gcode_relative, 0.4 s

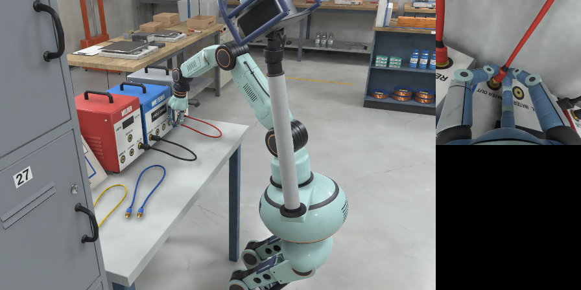R 544 -229 924, 22 0 -98, 1 100 0, 7, tips 0 -26 145, 5 0 146, -4 0 147. Base. Camera -302 1352 1696, 33 -83 -45, -93 -36 -1

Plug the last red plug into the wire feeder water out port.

G91 G1 X2.9 Y0.2 Z1.1 A0.2 B-8.4 C-0.1 S38.6
